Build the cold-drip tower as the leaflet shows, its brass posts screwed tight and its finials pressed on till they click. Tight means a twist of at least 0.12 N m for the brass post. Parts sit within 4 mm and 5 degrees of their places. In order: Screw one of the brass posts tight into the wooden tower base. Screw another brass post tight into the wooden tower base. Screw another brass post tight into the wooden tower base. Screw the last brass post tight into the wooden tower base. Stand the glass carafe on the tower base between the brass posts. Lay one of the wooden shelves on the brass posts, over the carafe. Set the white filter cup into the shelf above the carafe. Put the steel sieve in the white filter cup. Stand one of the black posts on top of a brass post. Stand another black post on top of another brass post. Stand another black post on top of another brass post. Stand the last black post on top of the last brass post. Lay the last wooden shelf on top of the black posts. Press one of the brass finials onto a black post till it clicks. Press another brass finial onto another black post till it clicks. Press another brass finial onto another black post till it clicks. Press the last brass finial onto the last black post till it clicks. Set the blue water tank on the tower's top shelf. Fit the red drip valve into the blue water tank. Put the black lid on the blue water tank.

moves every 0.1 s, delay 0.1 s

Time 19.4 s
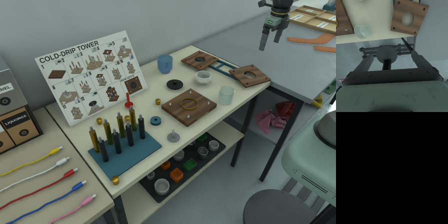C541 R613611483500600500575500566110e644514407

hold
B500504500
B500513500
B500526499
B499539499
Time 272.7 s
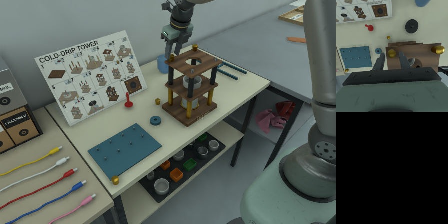C541 R507605450483597520575500567040e577522377

R483505460498502498500
R480518458497502497511
R479525458497502498500
R479527458497503498500
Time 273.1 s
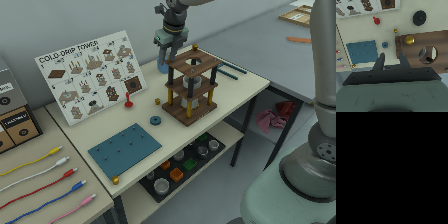C541 R501606433486598517577500564045e576520371

R478525458497503498500
R477523459497502498500
R478523457497502498500
R478525455497502498500
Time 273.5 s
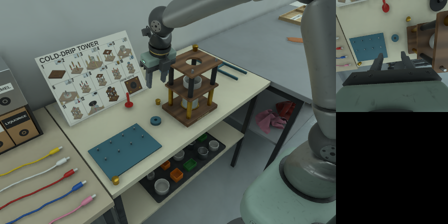C541 R491617415490599513579500561051e569522368

R477526456497502498500
R478526457497502498500
R479525458497502498500
R481525460497502499500
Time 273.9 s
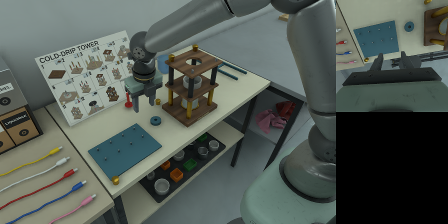C541 R481629395493599509581500558051e560526365

R480526459497502499500
R478527457497502498500
R478526457498503498500
R478525458498503498500
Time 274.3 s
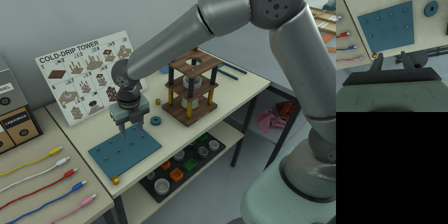C541 R472640376497600505583500556051e549533361

R478526460497502499500
R479529463497501499500
R484530471498501499500
R489529481
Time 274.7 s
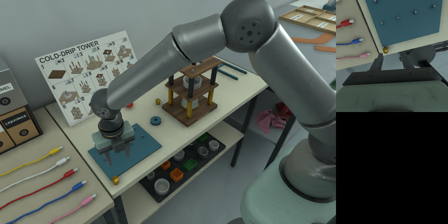C541 R463652358500600501585500553051e537542355

R494521492499501500500
R498513498
R499507501
hold
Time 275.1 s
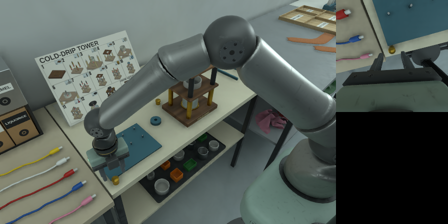C541 R460662353501600500586500551051e531549353

hold
hold
R501507500
R502514501
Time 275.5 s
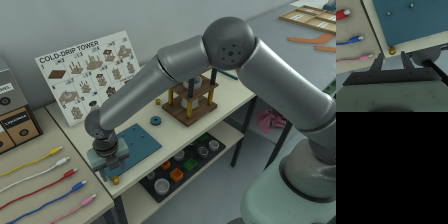C541 R459663353500600500586500552051e531549353

R501517501500499500500
R500516500
R500512500
R500507500
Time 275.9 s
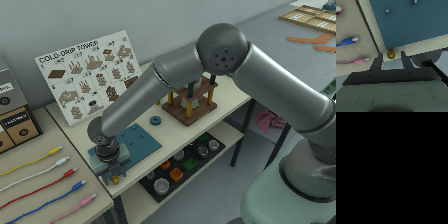C541 R460670354500600500585500552051e529552354

R499503500
hold
hold
R500500500500500501462
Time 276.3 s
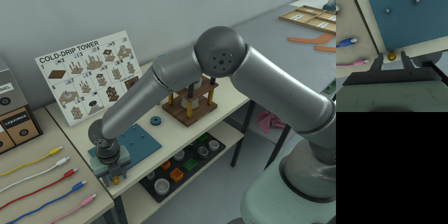C541 R460671354500600500585500552051e528554354

hold
hold
hold
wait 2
R501489499
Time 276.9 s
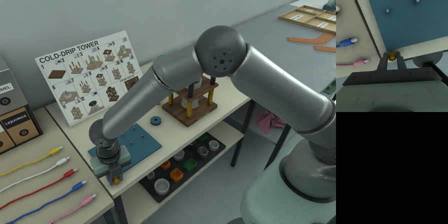C541 R460671354499600500585501552024e528553354

R503477500
R509467509
R515463520
R523464526500500499500
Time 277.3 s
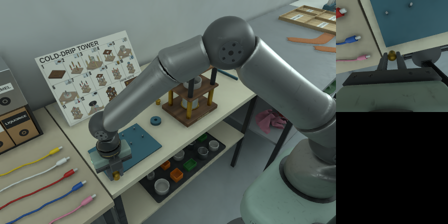C541 R461663355499600500585501552024e532547354

R527467529
R529470530
R530471530
R531471532
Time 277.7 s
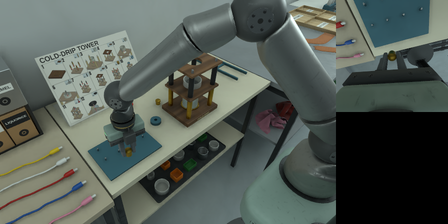C541 R473648368499600500585501552024e545535359

R532471534
R532472534
R531473534
R531473533
